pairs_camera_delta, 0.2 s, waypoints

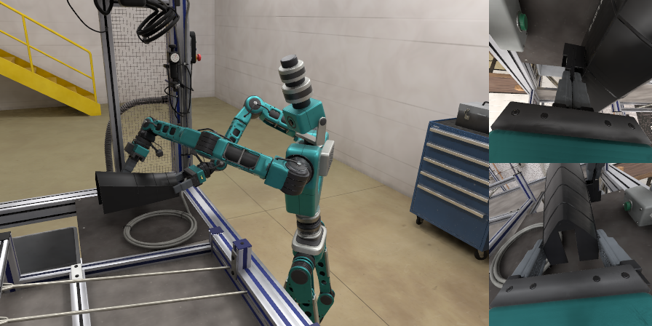R -281 88 1441, -83 41 -38, -50 -24 83, 84. L -457 41 1407, -49 87 -6, 50 22 -84, 6. Camera 702, 3 -93 -37

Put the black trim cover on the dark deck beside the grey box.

R: position x=-18 y=+9 z=+17 rotation rx=+0.5 ry=+0.0 rz=+0.4 grip=-18 | L: position x=-18 y=+0 z=+21 rotation rx=+0.3 ry=+0.0 rz=+1.3 grip=-1
